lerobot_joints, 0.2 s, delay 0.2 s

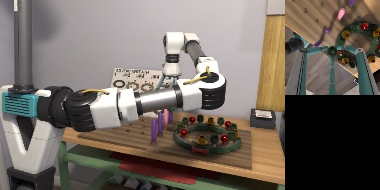R joints 116 67 -84 95 -80 111 -71, 503 -349 1031, 0 1 -100, 19 -98 -1, 34, tips 0 -23 199, 20 11 199, -20 11 199. Torso joints 244. Base. Camera -540 -656 1371, 89 38 -25, 39 -92 -1
{"j1.pos": 115.6, "j2.pos": 66.8, "j3.pos": -83.9, "j4.pos": 95.1, "j5.pos": -80.4, "j6.pos": 111.1, "j7.pos": -70.7, "grip.pos": 19, "thumb_x.pos": 0.0, "thumb_y.pos": -23.4, "thumb_z.pos": 198.8, "index_x.pos": 20.1, "index_y.pos": 11.3, "index_z.pos": 198.8, "middle_x.pos": -20.3, "middle_y.pos": 11.4, "middle_z.pos": 199.0, "t1.pos": 244.5, "forward.pos": 0.0, "left.pos": 0.0, "turn_left.pos": 0.0}

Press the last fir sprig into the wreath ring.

{"j1.pos": 110.2, "j2.pos": 78.9, "j3.pos": -84.5, "j4.pos": 95.6, "j5.pos": -85.9, "j6.pos": 107.3, "j7.pos": -83.7, "grip.pos": 11, "thumb_x.pos": 0.0, "thumb_y.pos": -12.5, "thumb_z.pos": 196.3, "index_x.pos": 3.8, "index_y.pos": 1.8, "index_z.pos": 193.7, "middle_x.pos": -3.3, "middle_y.pos": 2.6, "middle_z.pos": 193.4, "t1.pos": 244.5, "forward.pos": 0.0, "left.pos": 0.0, "turn_left.pos": 0.0}
